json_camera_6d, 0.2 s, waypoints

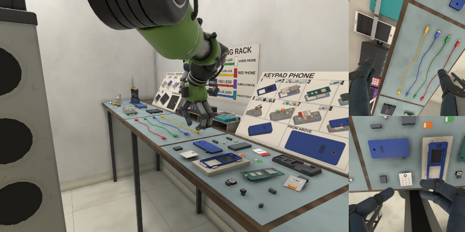R 67 38 677, 3 98 21, 49 17 -85, 47, tips 0 -32 129, 12 32 131, -12 32 131. L 85 -132 1043, 2 98 21, -74 16 -66, 126, tips 0 75 145, 12 -74 147, -12 -74 147. Base. Camera 280, -2 -98 -21
{"right": {"position": [0.067, 0.038, 0.677], "rotation": [0.871, -0.125, 0.476, 0.491, 0.170, -0.854], "gripper": 0.047, "thumb": [0.000, -0.032, 0.129], "index": [0.012, 0.032, 0.131], "middle": [-0.012, 0.032, 0.131]}, "left": {"position": [0.085, -0.132, 1.043], "rotation": [0.676, 0.140, -0.724, -0.737, 0.157, -0.657], "gripper": 0.126, "thumb": [0.000, 0.075, 0.145], "index": [0.012, -0.074, 0.147], "middle": [-0.012, -0.074, 0.147]}, "base": [0.000, 0.000, 0.000]}

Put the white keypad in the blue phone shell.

{"right": {"position": [0.062, 0.050, 0.677], "rotation": [0.871, -0.125, 0.476, 0.491, 0.170, -0.854], "gripper": 0.040, "thumb": [0.000, -0.027, 0.127], "index": [0.012, 0.028, 0.130], "middle": [-0.012, 0.028, 0.130]}, "left": {"position": [0.085, -0.132, 1.043], "rotation": [0.676, 0.140, -0.724, -0.737, 0.157, -0.658], "gripper": 0.126, "thumb": [0.000, 0.075, 0.145], "index": [0.012, -0.074, 0.147], "middle": [-0.012, -0.074, 0.147]}, "base": [0.000, 0.000, 0.000]}
